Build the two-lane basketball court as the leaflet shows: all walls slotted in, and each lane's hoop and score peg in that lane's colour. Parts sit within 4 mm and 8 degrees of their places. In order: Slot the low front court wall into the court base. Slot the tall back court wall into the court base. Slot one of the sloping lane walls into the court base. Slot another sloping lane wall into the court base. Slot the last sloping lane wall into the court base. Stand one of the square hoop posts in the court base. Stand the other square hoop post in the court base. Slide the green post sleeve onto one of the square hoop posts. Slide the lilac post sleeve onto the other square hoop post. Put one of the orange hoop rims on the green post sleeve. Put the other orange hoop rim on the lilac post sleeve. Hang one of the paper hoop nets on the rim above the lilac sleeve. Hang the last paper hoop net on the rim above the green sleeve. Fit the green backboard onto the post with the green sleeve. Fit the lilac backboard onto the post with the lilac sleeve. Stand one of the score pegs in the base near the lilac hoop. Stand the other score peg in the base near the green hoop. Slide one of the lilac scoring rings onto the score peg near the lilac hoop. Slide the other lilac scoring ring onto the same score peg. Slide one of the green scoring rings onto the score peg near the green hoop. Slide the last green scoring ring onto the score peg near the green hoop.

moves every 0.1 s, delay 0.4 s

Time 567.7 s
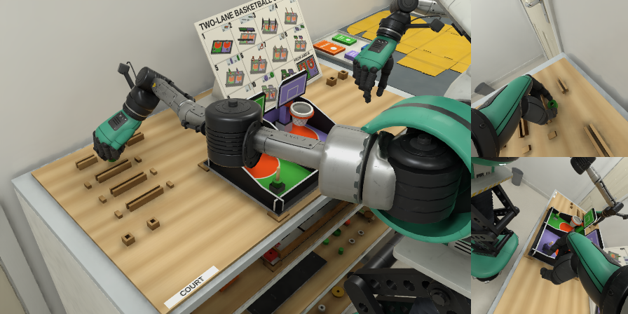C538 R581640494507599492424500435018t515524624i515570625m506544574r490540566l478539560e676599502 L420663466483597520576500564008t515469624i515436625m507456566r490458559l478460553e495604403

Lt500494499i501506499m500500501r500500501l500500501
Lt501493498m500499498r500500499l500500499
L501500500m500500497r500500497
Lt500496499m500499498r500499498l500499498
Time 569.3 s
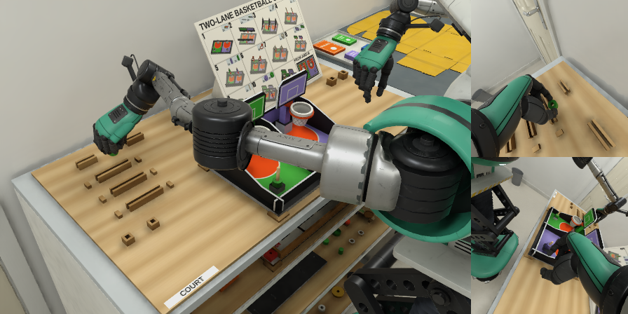C538 R581640494506599492424500435018t515524624i515570625m506544574r490540566l478539560e676600502 L422659464486597521584500554009t515470625i516436625m507457571r490459563l479460558e488600392

L512494491500516499500t500495499i500504500m500500499r500500499l500500499
L511494490500516500500m500500497r500500498l500500498
L511494490501517500500r500500497e498494471
L511493490501517499500t500498499r500500499e499494472
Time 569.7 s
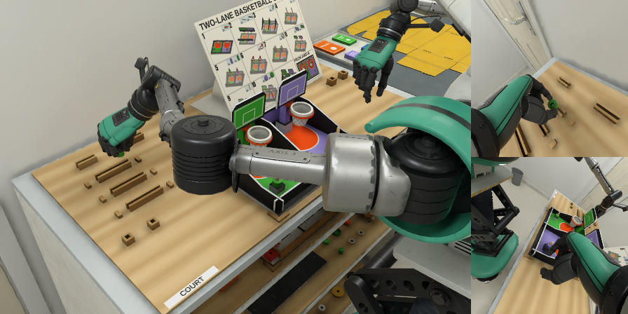C538 R581640494506599492424500435018t515524624i515570625m506544574r490540566l478539560e676600502 L428656460491597524595500533009t515470625i516436625m506457573r490459564l479460558e484597376

L511493491500516499500i500503499e500495475
L511496491500516499500i500502499m500500501l500500501
L511493491500516500500t500498500r500500501
L511494490500516500500i500501500m500500502r500500502
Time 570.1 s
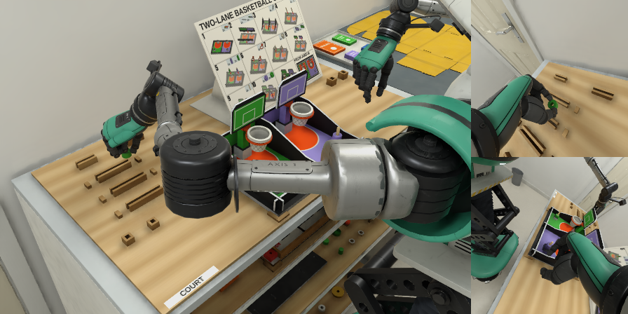C538 R581640494506599492424500435018t515524624i515570625m506544574r490540566l478539560e676599502 L433653455499597526600500505008t515470624i515436626m506457570r490459562l479460556e483595364

L512494491500516499500l500500501
L512494491500516499500t500498500
L512495491501516500500m500500501
L513495491501516500500l501500501
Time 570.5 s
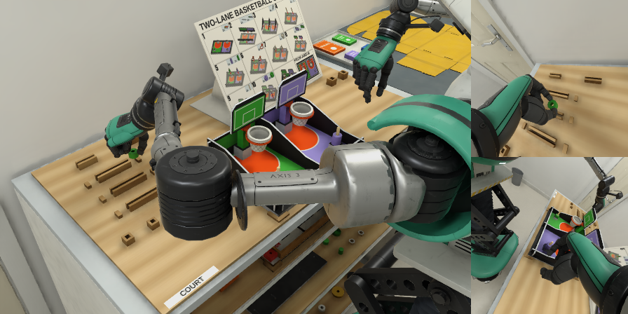C538 R581640494507599492424500435018t515524624i515570625m506544574r490540566l478539560e676599502 L438651452504597525599500485008t515470625i515436625m507457571r490459563l478460557e484595354

L514495490500516499500t500499499r500500501
L515495491500516499500
L516496492500516500500
L518497492500516500500m500500501
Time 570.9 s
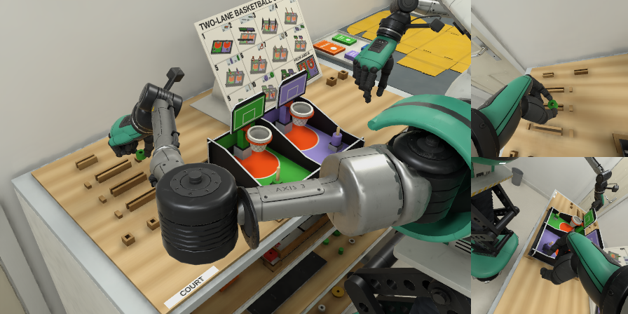C538 R581640494507599492424500435018t515524624i515570625m506544574r490540566l478539560e676599502 L444649448511597524591500459008t515470625i515436626m507457572r490459564l479460558e485595345

L519497491500516499500
L520497491500516499500
L521497491500516500500
L522498491500516500500
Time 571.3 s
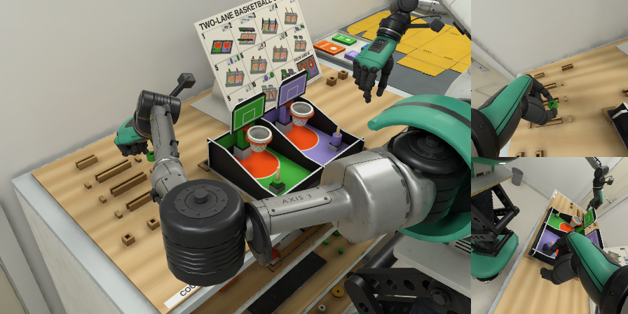C538 R581640494507599492424500435018t515524624i515570625m506544574r490540566l478539560e676599502 L451648444515597521581500441009t515470624i515436626m507457572r490459565l479460558e488595338

L523498492500517499500
L523498492500516499500
L524498492500516500500
L524498491500516500500
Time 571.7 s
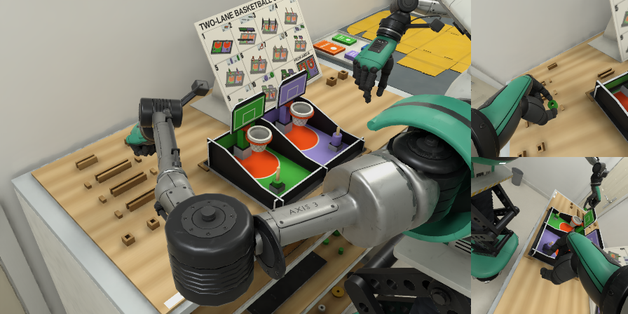C538 R581640494507599492424500435018t515524624i515570625m506544574r490540566l478539560e676599502 L461647440520597516562500422009t515470624i515436626m507457573r490459565l479460558e490595332

L523498491500516499500
L523498492500516499500
L524499492499517500500
L524499492499517500500
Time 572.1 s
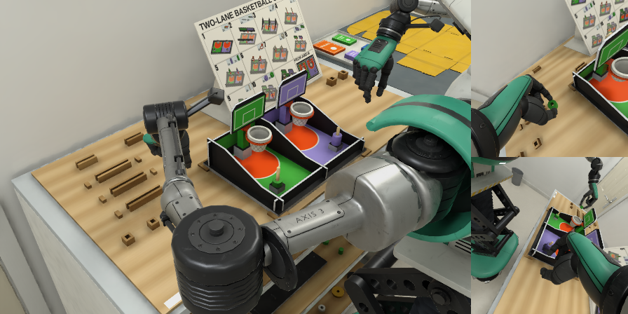C538 R581640494507599492424500435018t515524624i515570625m506544574r490540566l478539560e676599502 L471646436523597511541500409009t515470624i515436626m507457573r490459565l479460558e492595328

L524499492500516499500
L525498492500516499500
L525499493500515500500
L526499495500515500500
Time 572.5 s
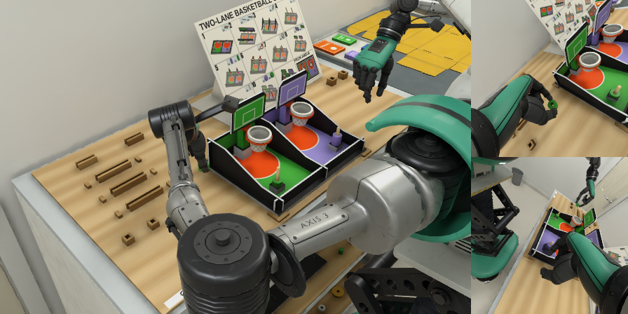C538 R581640494507599492424500435018t515524624i515570625m506544574r490540566l478539560e676599502 L482645433525597504518499402009t515470624i515436626m507457573r490459565l479460558e494595325

L527500498500514499500
L529500502500512499500
L529500506499509500500
L529501510499507500500e492497512
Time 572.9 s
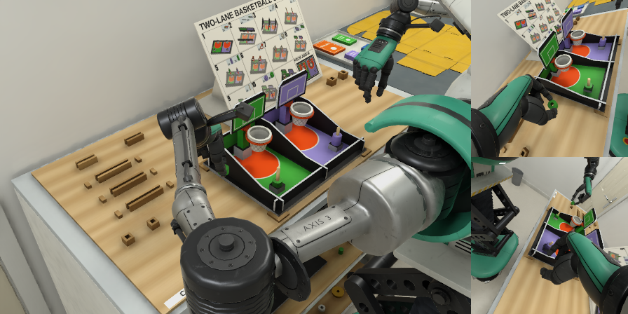C538 R581640494507599492424500435018t515524624i515570625m506544574r490540566l478539560e676599502 L493645430525597498495500400009t515470624i515436626m507457573r490459565l479460558e494595324

L528502513500505500500
L528502515501504500500
L527503515500503499500
L525504513500503499500
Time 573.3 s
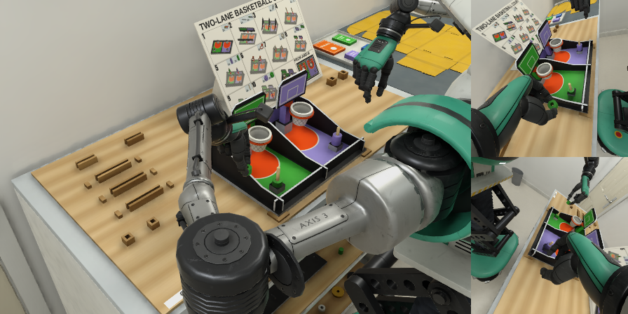C538 R581640494507599492424500435018t515524624i515570625m506544574r490540566l478539560e676599502 L505645433525597494482499402009t515470624i515436626m507457573r490459565l479460558e492595328

L519505511
L511505507
L506505504
L503504502
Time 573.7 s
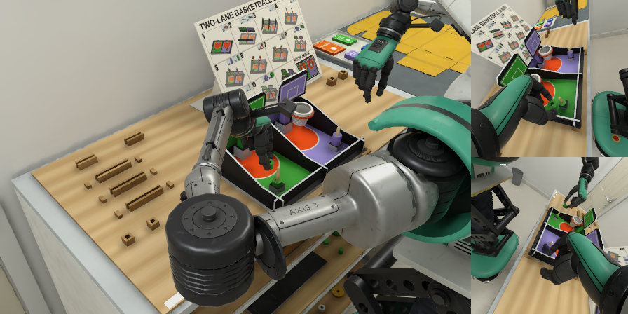C538 R581640494507599492424500435018t515524624i515570625m506544574r490540566l478539560e676600502 L515647439526596493478499402009t515470624i515436626m507457573r490459565l479460558e489595335

L502502502
hold
L500500500
hold
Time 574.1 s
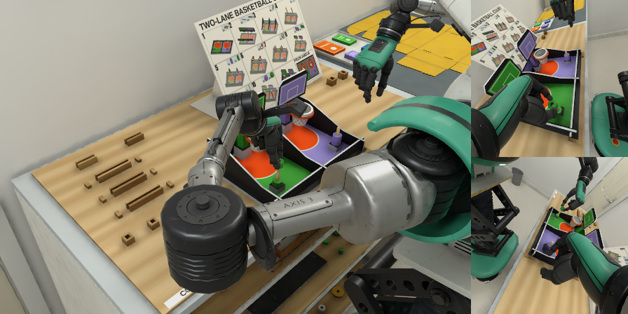C538 R581640494507599492424500435018t515524624i515570625m506544574r490540566l478539560e676600502 L519649441526596493478499403009t515470624i515436626m507457573r490459565l479460558e488595338

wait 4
L500500500500500501500
hold
L500500500
hold
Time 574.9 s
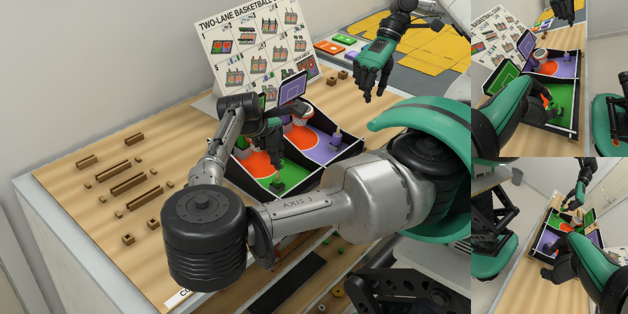C538 R581640494507599492424500435018t515524624i515570625m506544574r490540566l478539560e676600502 L519649441526596494478499403009t515470624i515436626m507457573r490459565l479460558e487595338

hold
hold
L500500499
hold
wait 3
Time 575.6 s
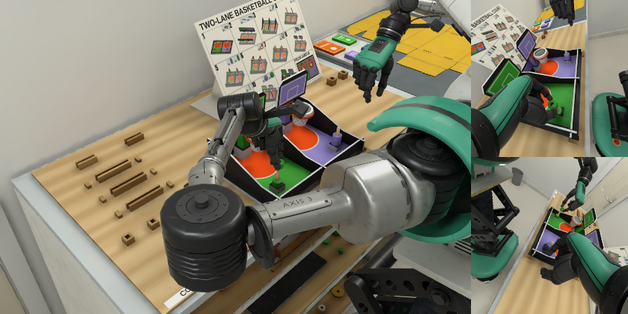C538 R581640494507599492424500435018t515524624i515570625m506544574r490540566l478539560e676600502 L519649441525597493478499403009t515470624i515436626m507457573r490459565l479460558e487595338

L500500500
L500501500
L501502500
L501502500
L501502500
L500502499
L500502499
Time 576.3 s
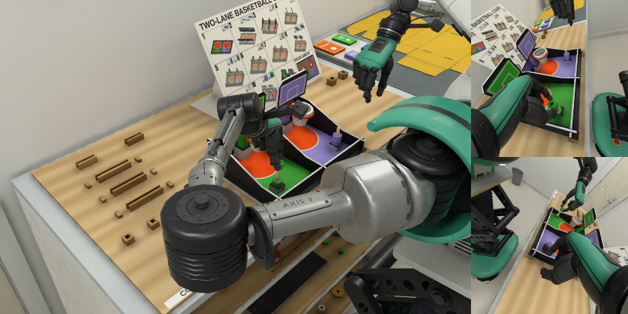C538 R581640494507599492424500435018t515524624i515570625m506544574r490540566l478539560e676600502 L519650441525597494478499403009t515470624i515436626m507457573r490459565l479460558e487596338

L500502500
hold
hold
hold
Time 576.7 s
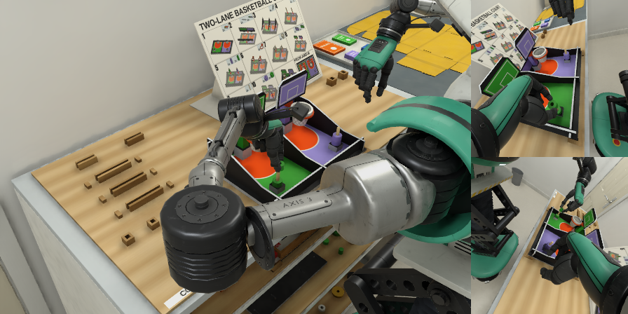C538 R581640494507599492424500435018t515524624i515570625m506544574r490540566l478539560e676600502 L519651441525597493478499403009t515470624i515436626m507457573r490459565l479460558e488596338

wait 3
L500501500
L500503500
L500505500
L500506500
L500507500
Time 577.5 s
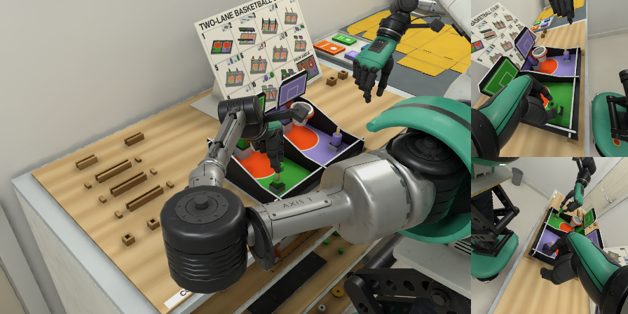C538 R581640494507599492424500435018t515524624i515570625m506544574r490540566l478539560e676600502 L519651441525597494478499403009t515470624i515436626m507457573r490459565l479460558e487596338

L500507499
L500507499
L500507500
L500507500
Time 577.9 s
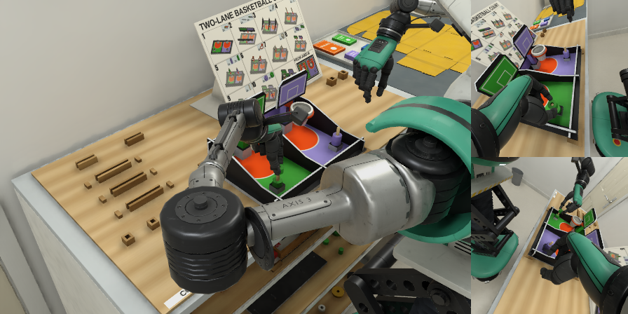C538 R581640494507599492424500435018t515524624i515570625m506544574r490540566l478539560e676600502 L519654441525597493478499403009t515470624i515436626m507457573r490459565l479460558e487597338

L500506500
L500504500
L500502500
L500502500
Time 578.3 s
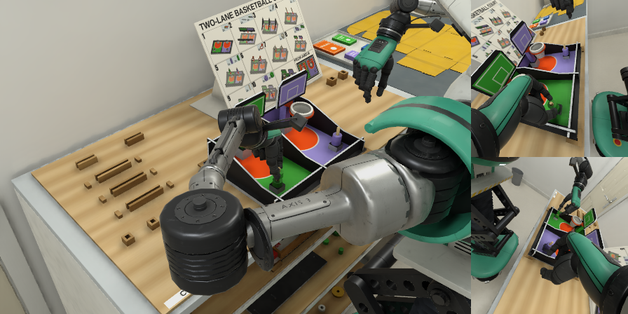C538 R581640494506599492424500435018t515524624i515570625m506544574r490540566l478539560e676600502 L519657441525597493478499403009t515470624i515436626m507457573r490459565l479460558e487598339

hold
hold
hold
hold
